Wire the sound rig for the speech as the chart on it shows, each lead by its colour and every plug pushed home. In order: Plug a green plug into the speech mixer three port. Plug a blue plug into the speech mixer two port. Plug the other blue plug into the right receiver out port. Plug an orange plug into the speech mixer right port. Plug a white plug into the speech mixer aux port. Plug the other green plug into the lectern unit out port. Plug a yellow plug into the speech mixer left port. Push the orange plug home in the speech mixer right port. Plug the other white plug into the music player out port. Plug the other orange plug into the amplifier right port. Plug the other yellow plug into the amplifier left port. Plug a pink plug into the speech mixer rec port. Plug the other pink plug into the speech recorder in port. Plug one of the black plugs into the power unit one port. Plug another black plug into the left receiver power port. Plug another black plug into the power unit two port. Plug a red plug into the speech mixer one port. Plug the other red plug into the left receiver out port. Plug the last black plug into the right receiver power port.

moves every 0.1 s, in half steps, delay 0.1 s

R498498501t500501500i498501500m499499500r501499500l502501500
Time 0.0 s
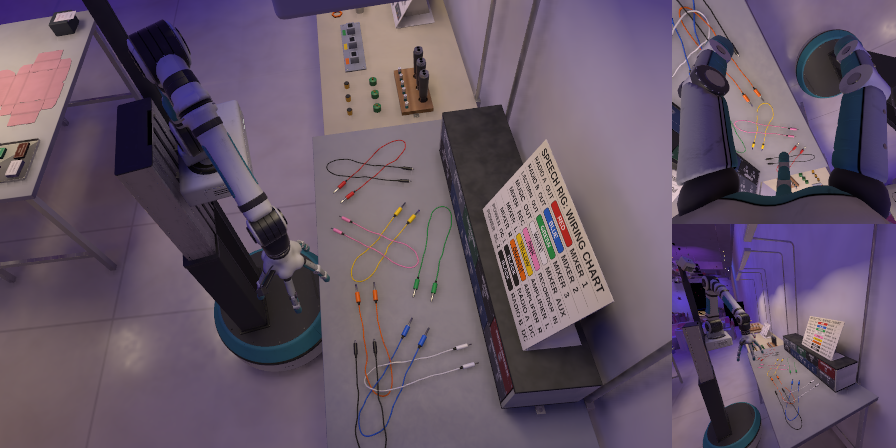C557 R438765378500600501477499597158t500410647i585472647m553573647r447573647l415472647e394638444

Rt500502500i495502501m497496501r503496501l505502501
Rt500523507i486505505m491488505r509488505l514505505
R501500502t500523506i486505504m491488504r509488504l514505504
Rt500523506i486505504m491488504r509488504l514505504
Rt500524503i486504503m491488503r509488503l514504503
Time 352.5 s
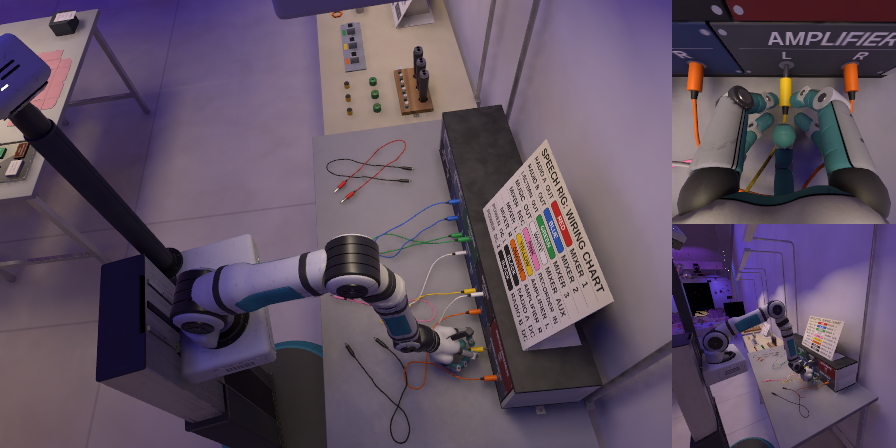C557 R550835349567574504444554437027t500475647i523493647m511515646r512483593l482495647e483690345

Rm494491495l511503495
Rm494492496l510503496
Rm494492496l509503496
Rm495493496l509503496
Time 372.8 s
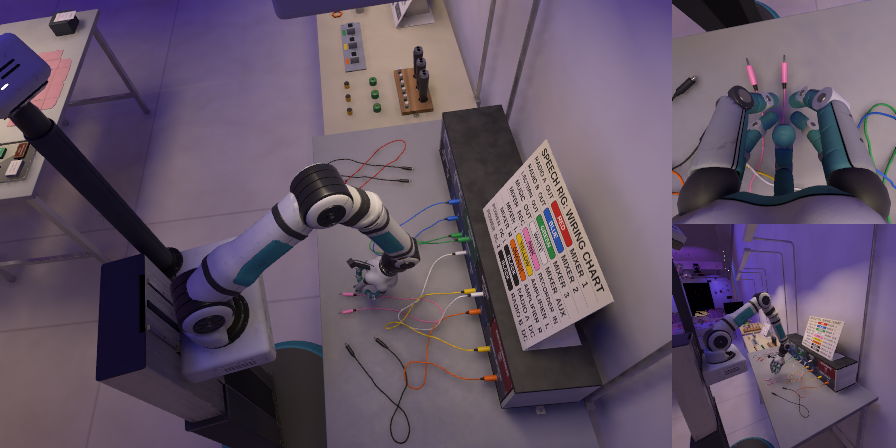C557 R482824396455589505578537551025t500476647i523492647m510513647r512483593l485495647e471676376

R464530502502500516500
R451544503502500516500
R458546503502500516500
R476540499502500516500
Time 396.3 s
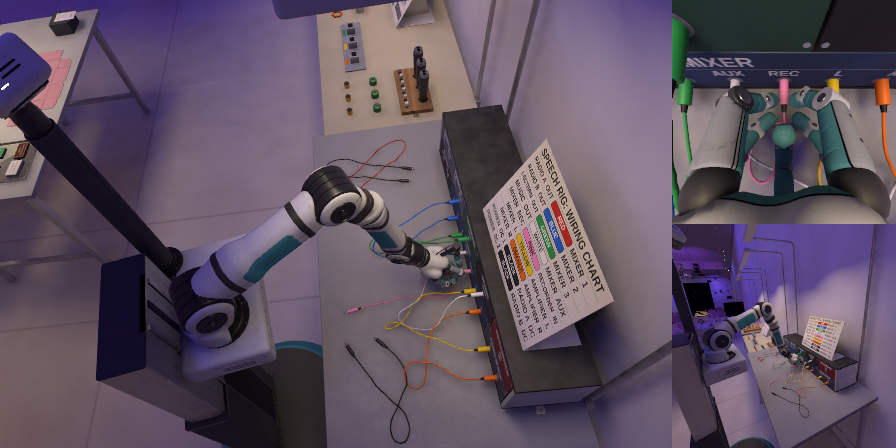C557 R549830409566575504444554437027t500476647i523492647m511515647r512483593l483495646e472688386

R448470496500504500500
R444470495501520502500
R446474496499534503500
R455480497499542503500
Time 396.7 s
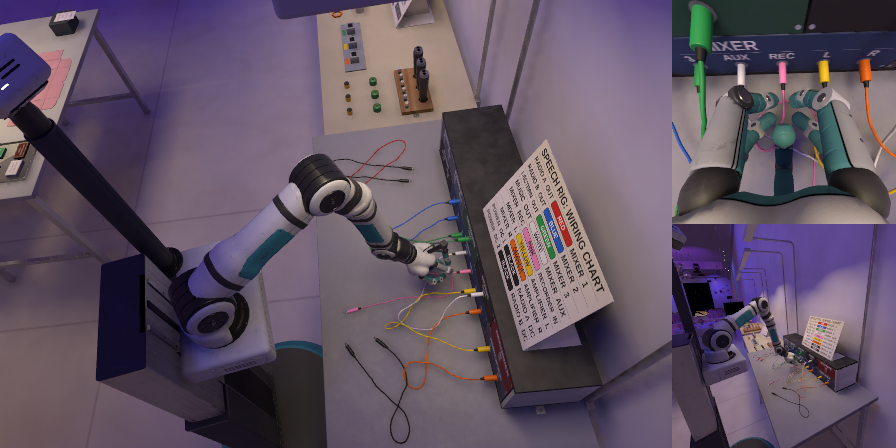C557 R537823408566575498437553443027t500476647i523492647m511515647r512483593l483495646e465681390

R465484495500546504500
R470486495500550506500
R472488495502554506500
R472490495502558504500
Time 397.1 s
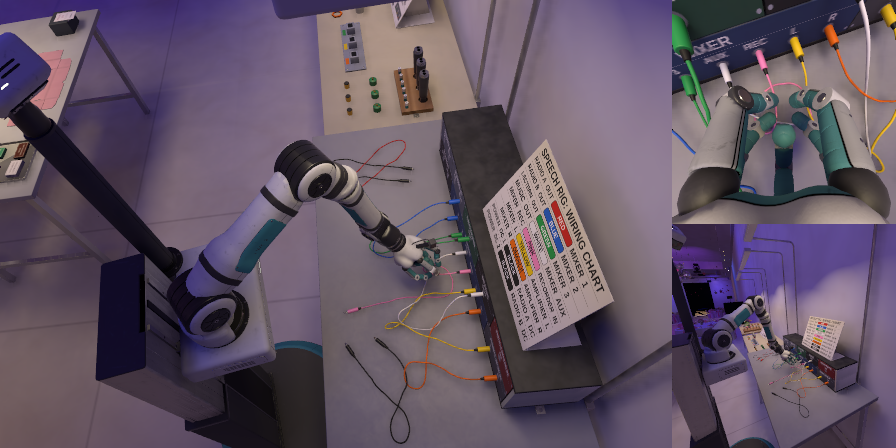C557 R530820407559577476420551469027t500476647i523492647m511515647r512483593l483495646e460679396

R469492493502562506500
R467492494504566505500
R468492490504570505500
R467492488504570505500
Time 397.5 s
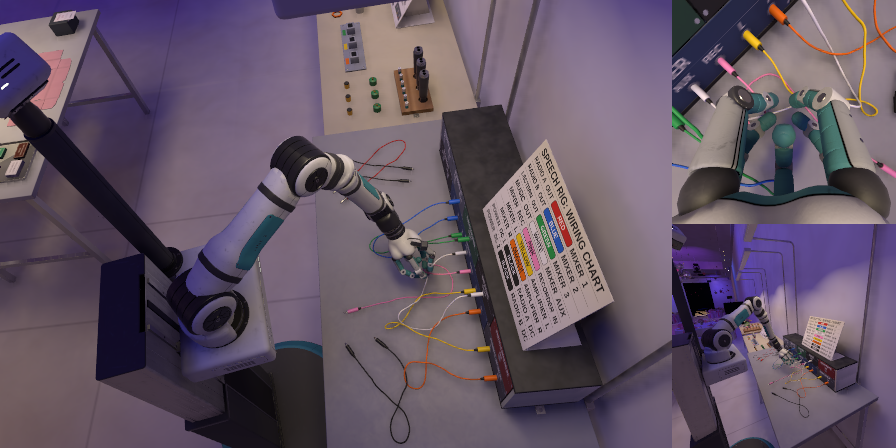C557 R523819405540580454414549511027t500476647i523492647m511515647r512483593l483495646e459682399

R469492487506568504500
R470492485506568504500
R471492482505570502500
R471494482505570502500
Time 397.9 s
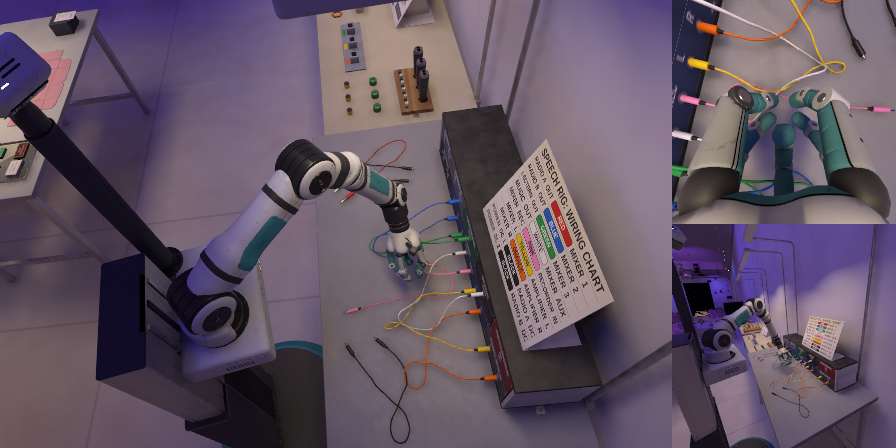C557 R515817402510582444430546555027t500476647i523492647m511515647r512483593l483495646e462684397

R470496480507568501500
R471496477506568500500
R471494477506568498500
R470496476506568498500
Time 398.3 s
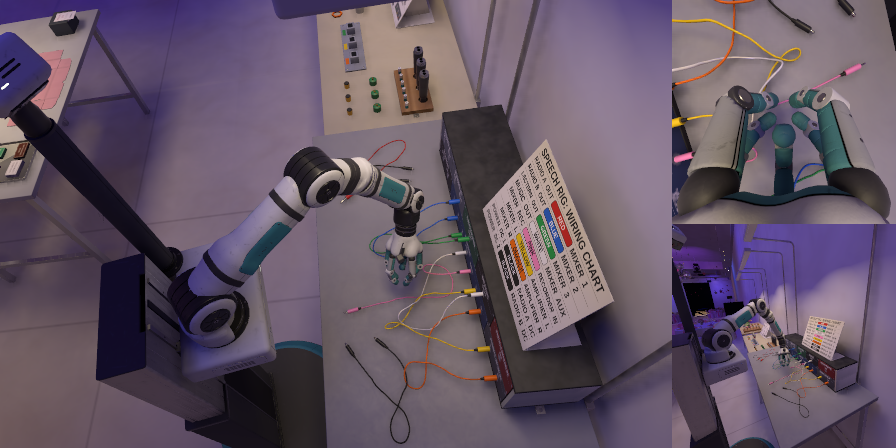C557 R508817398482585450468543584027t500476647i523492647m511515647r512483593l483495646e466684391

R468496476506568498500
R468498476506568498500
R468500476506566498500
R468500475505566496500
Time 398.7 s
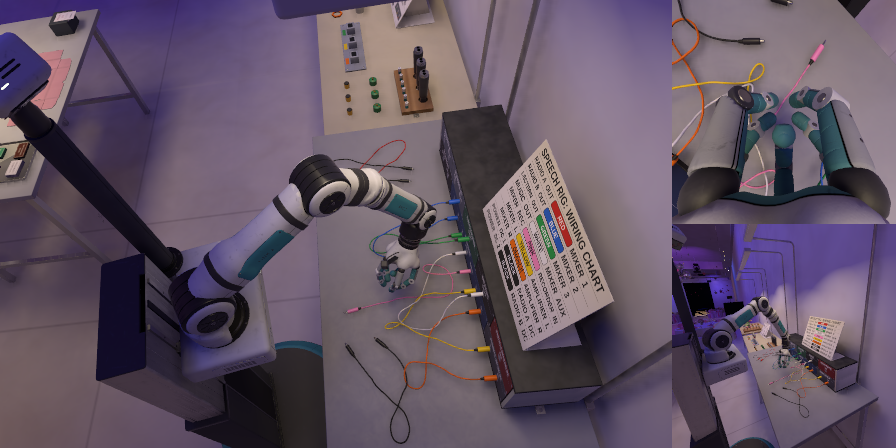C557 R501816394465587465510540591027t500476647i523492647m511515647r512483593l483495646e469682385

R460502471503564497500
R455508471503556497500
R458516477503540497500
R463522483501524497500
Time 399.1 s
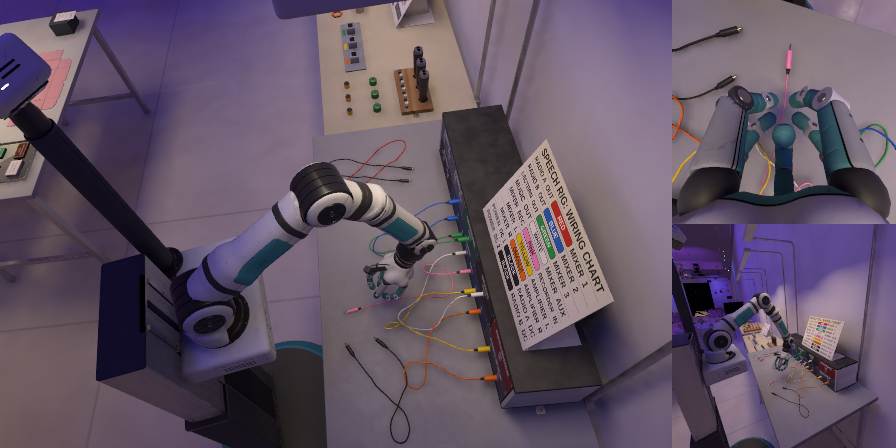C557 R491818389456589489555537575027t500476647i523492647m511515647r512483593l483495646e470675375

R472526490500512500500
R482522494
hold
hold
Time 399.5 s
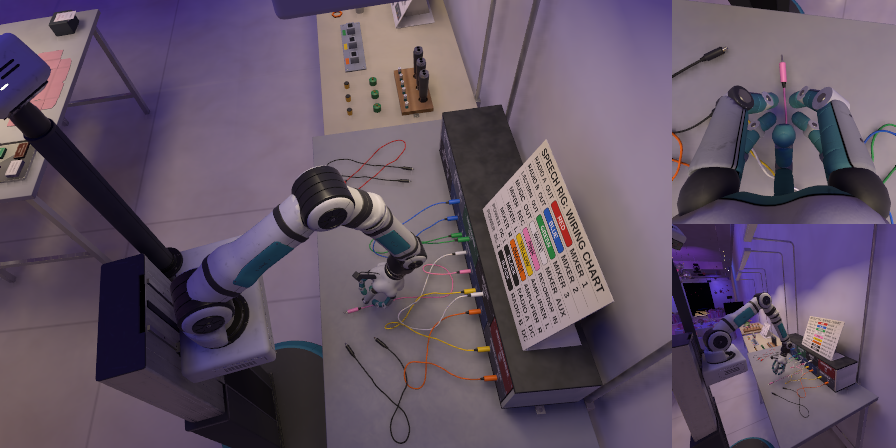C557 R486823388455589493561536570027t500476647i523492647m511515647r512483593l483495646e471677375

hold
hold
R491506495499498507500
R482516494497496514500
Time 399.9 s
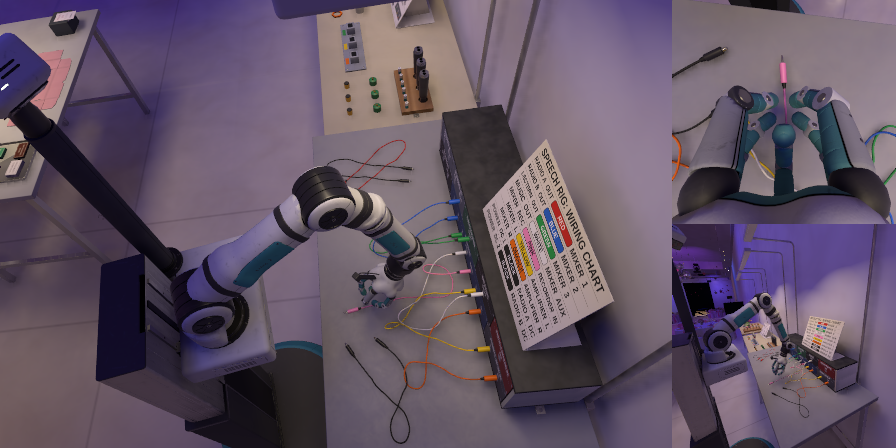C557 R485824387453588492560538571027t500476647i523492647m511515647r512483593l483495646e472678375

R466532492496494517500
R452544490496494517500
R459548491497496514500
R476542495497496514500
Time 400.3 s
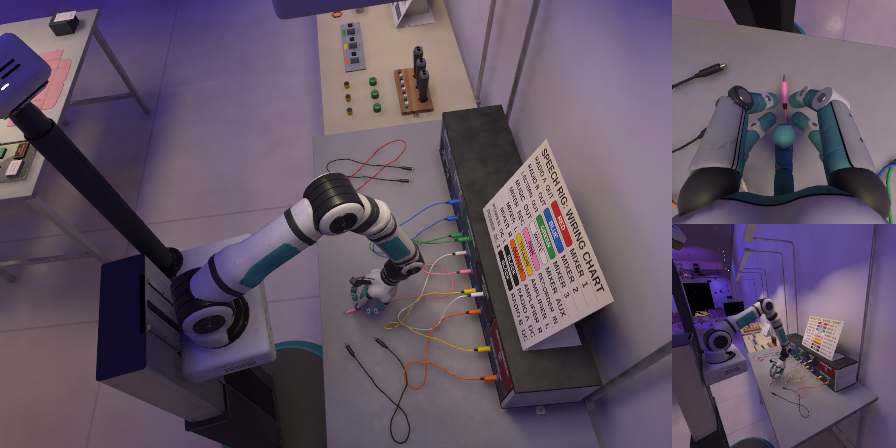C557 R478831386444582488552546572027t500476647i523492647m511515647r512483593l483495646e475685377

R490534496496494517500
R495528498496494517500
R497520499
R499514498
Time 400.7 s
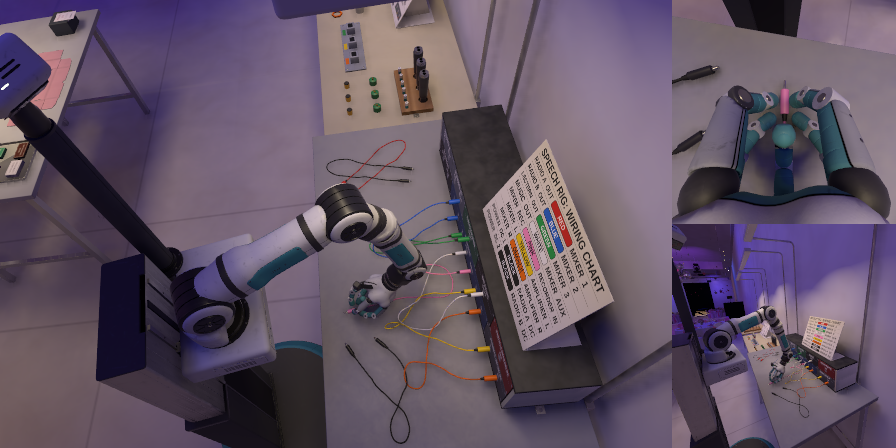C557 R475839386435574483543554572027t500476647i523492647m511515647r512483593l483495646e479699380

R499508498
R497506497m499502501
Rm498504501l497503502
R497504497m496507502l494504503
Rm495510503l493506503
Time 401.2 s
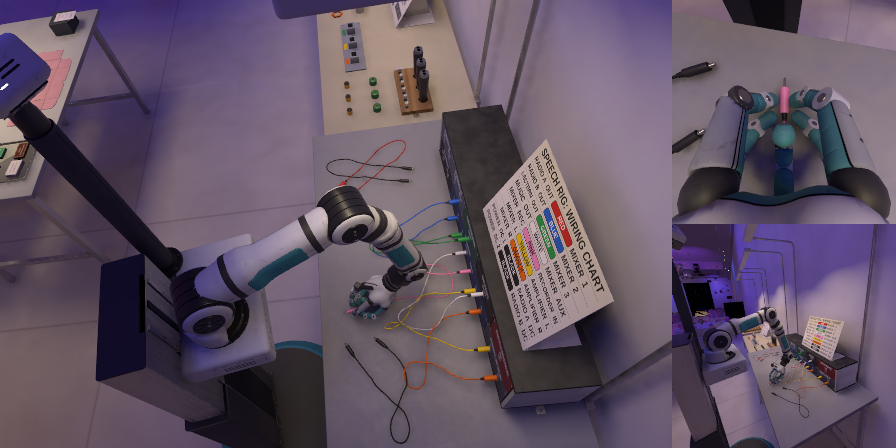C557 R476840386435575483543554572026t500476647i523492647m512512646r512483593l485493646e479700380

Rm496512503l490507503
Rm490499500l504508500
Rm489492493l511508493
Rm489493493
Rm495498496l504504496
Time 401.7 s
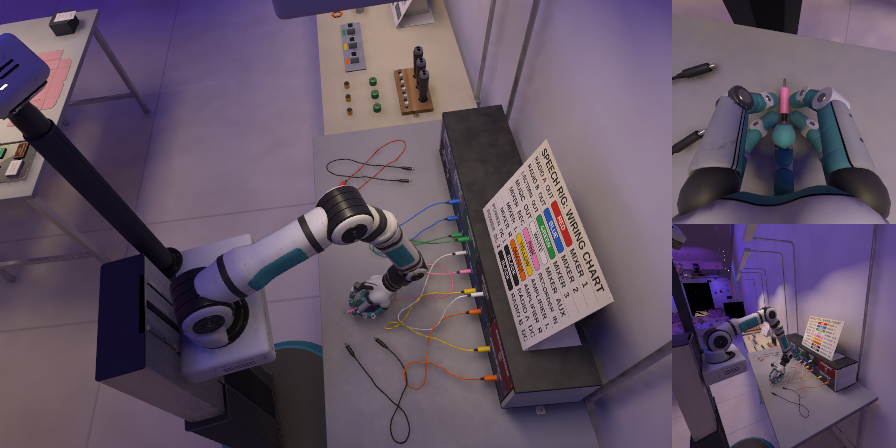C557 R475840386435574483543554572021t500476647i523492647m506508644r512483593l491497644e479701380

Rm496502499l500504499
Rm495501499
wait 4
R499498498
R499496498
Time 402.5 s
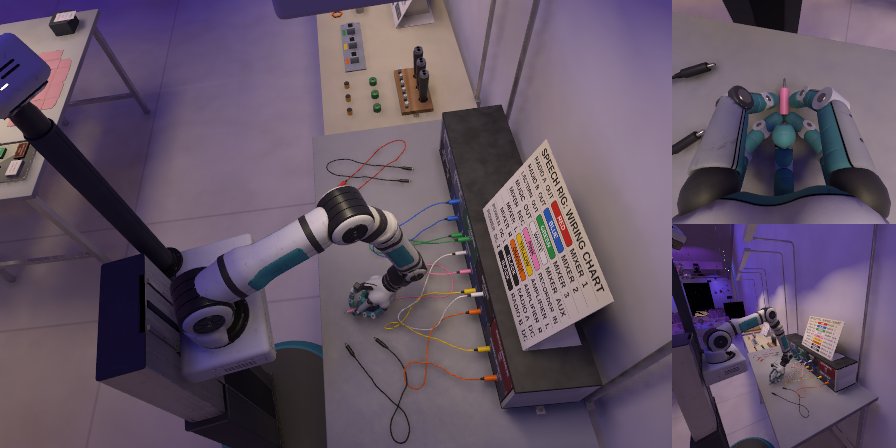C557 R475840386435575483543554572021t500476647i523492647m505508643r512483593l491498643e479700380

R499494498
hold
R499496498m495497497l505503497
R499496498m494495495l507504495
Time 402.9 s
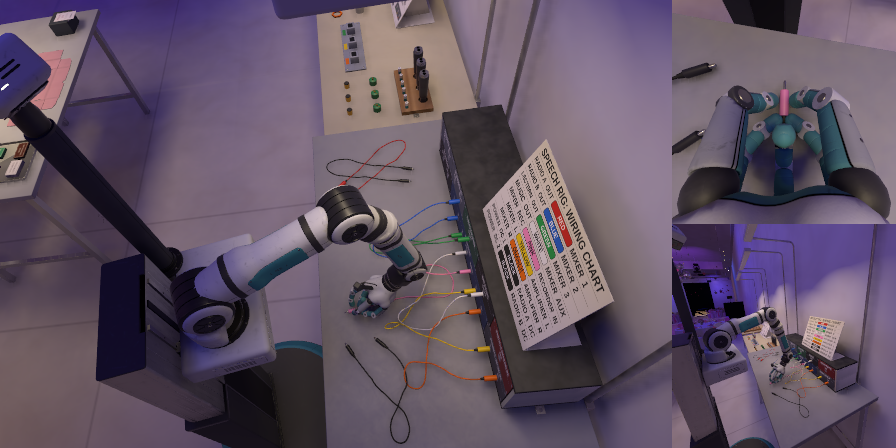C557 R475840386436575483544554572022t500476647i523492647m504510643r512483593l489499644e479700380

R499492498m493494494l508505494
R498490496m492494494l508505494
R497488497m492494494l509505494
R497486497m492493493l509506493
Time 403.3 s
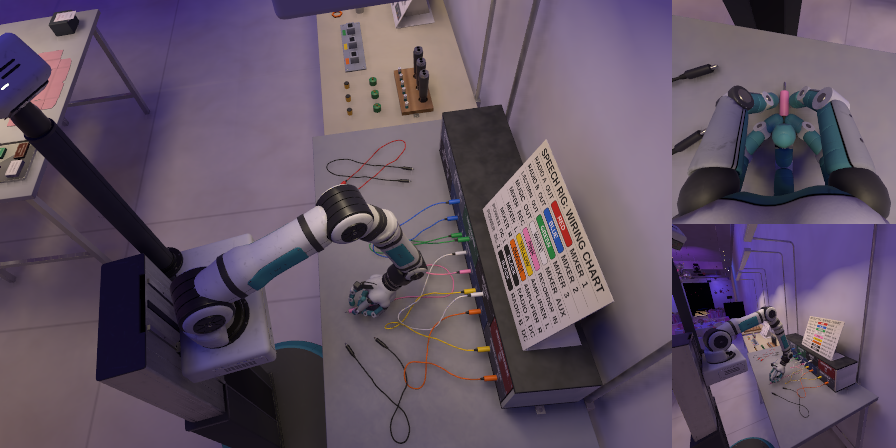C557 R476839386436575483544554572021t500476647i523492647m503510643r512483593l490500643e479699380

R499476498
R502464499500498500500
R507458501500488500500
R511456506501474502500
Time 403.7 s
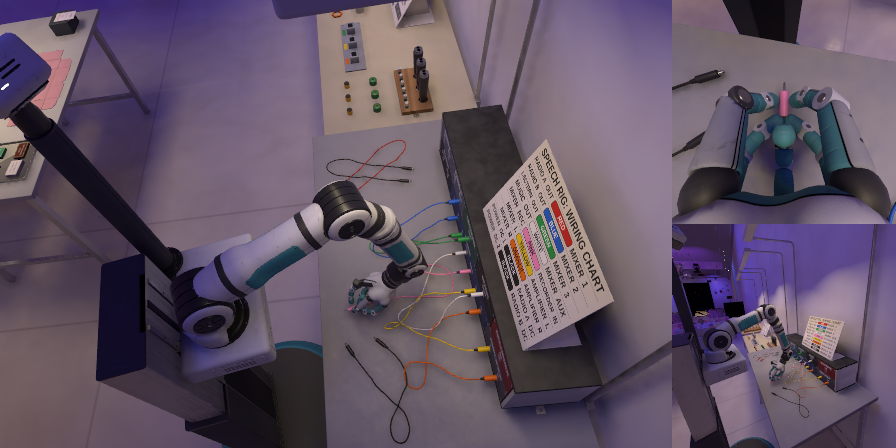C557 R476833386436575483543554572021t500476647i523492647m503510643r512483593l490500643e478694380

R515458509501460502500
R522462510500452500500
R524466512500448500500
R525468513500448500500
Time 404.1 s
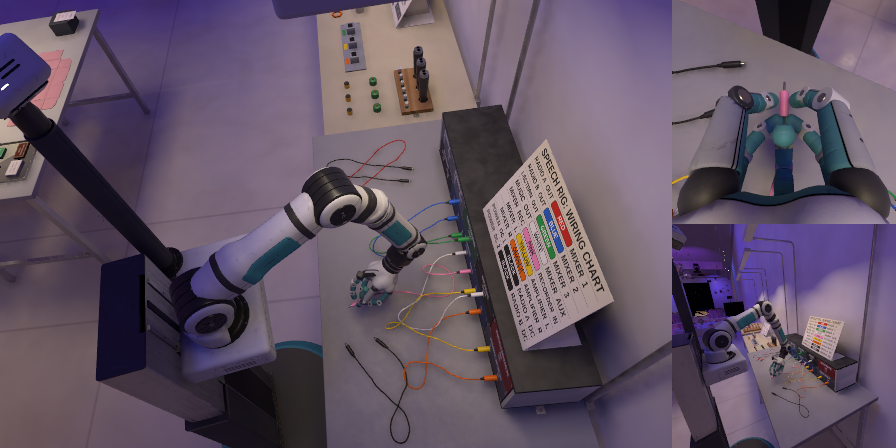C557 R481824388444575464518553583021t500476647i523492647m503510643r512483593l490500643e471688387

R524472512500448500500
R524472510500448500500
R524472512499448498500
R527472513499452498500
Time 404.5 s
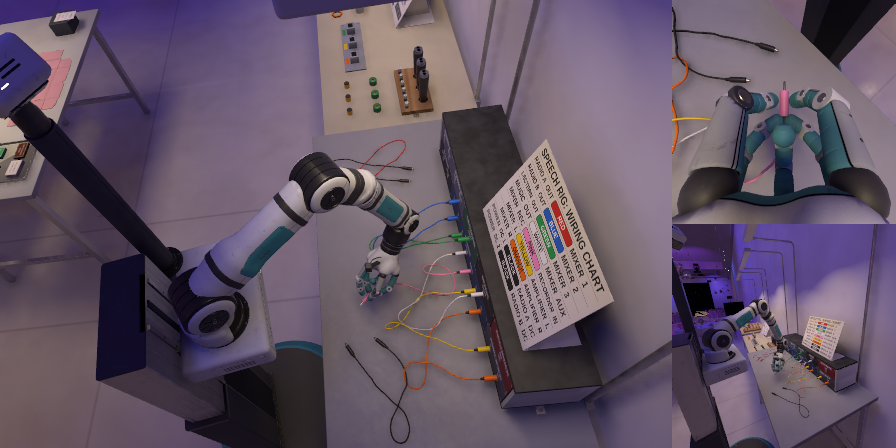C557 R486818390460575447488553584021t500476647i523492647m503510643r512483593l490500643e467686392

R524474512500468500500
R520478507500484500500
R511488500
R504494498500498500500
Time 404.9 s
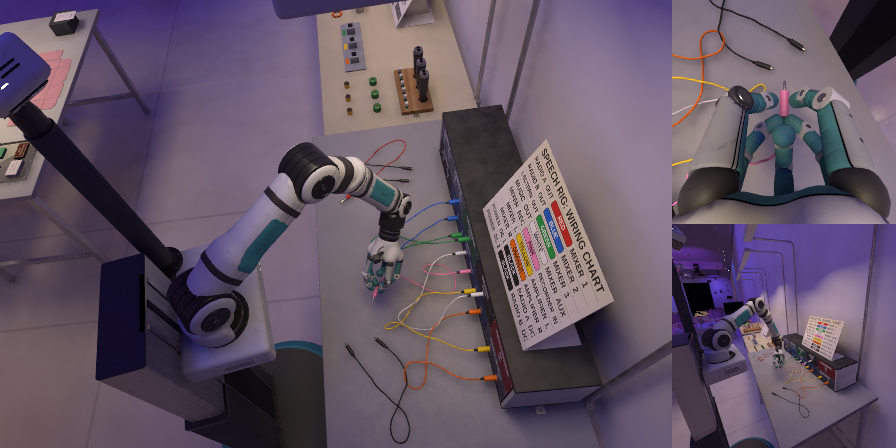C557 R493813393475575438467553578021t500476647i523492647m503510643r512483593l490500643e463682395

hold
hold
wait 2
R497500497
hold
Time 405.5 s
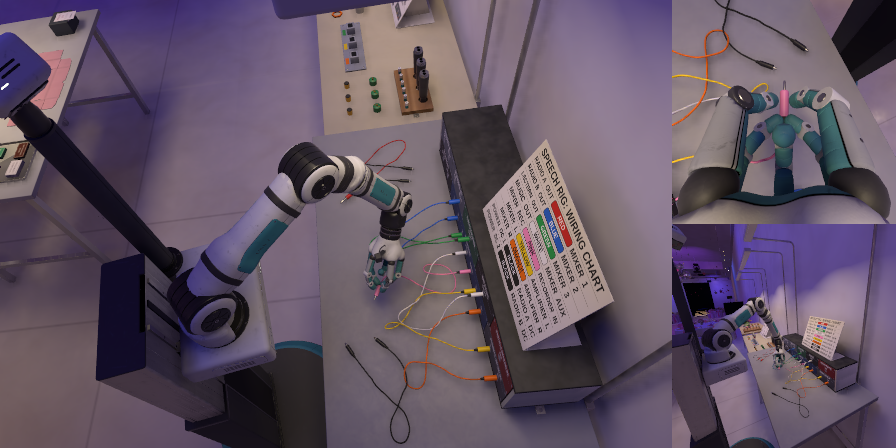C557 R493812393475575438466553578021t500476647i523492647m503510643r512483593l490500643e463682395

hold
hold
B499497500
B496490500
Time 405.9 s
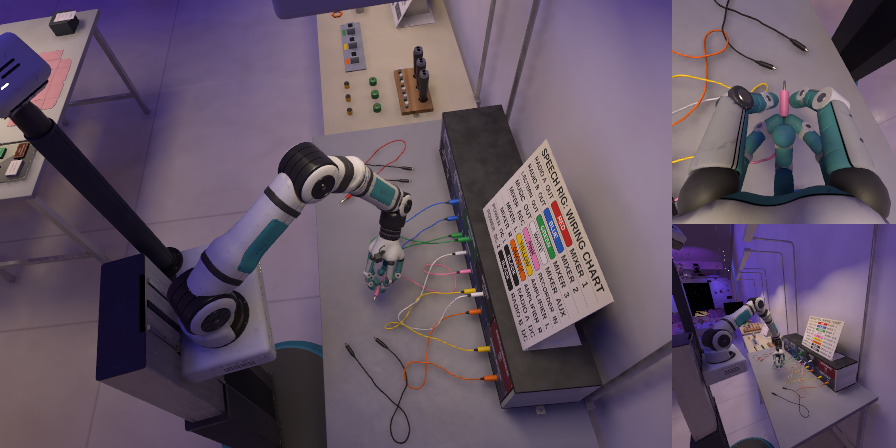C557 R493813393475575438466553578021t500476647i523492647m503510643r512483593l490500643e463682395

B492480500
B488469501
B485460501
B482453500
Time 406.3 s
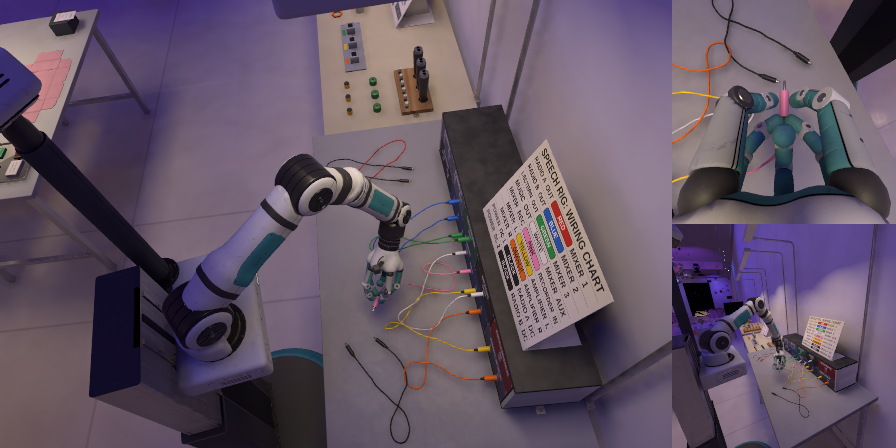C557 R491813379476575438466553578021t500476647i523492647m503510643r512483593l490500643e461682381

B480448500
B479444501
R497498499 B479443501
B479445501
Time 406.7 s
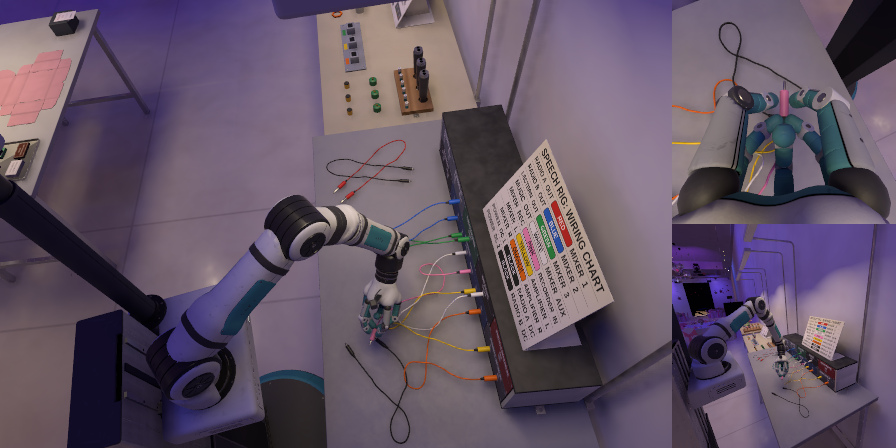C557 R488813353476575438466553578021t500476647i523492647m503510643r512483593l490500643e458682356

B480448501
B482453500
B484460500
B488468501
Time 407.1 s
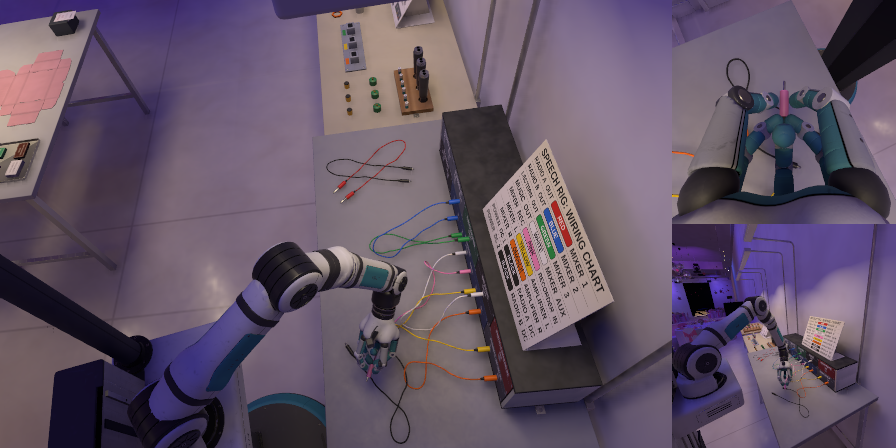C557 R485813331476575438466553578021t500476647i523492647m503510643r512483593l490500643e455682334

B492478501
B496489500
hold
hold
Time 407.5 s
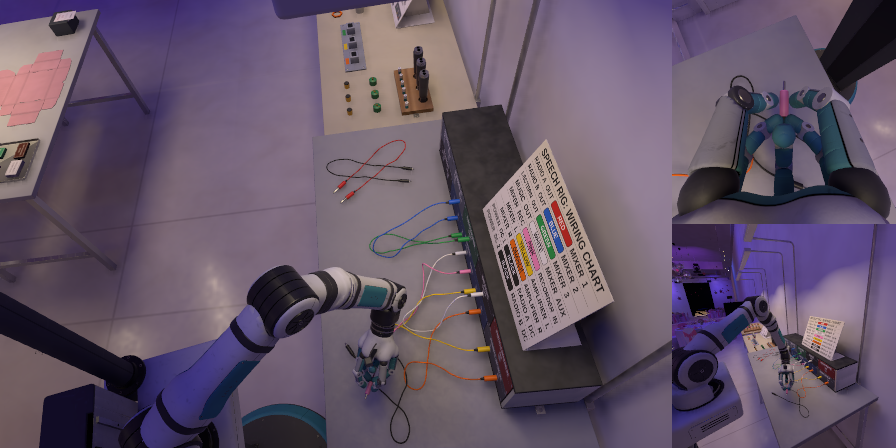C557 R484813324476575438466553578021t500476647i523492647m503510643r512483593l490500643e454682327

hold
hold
hold
hold
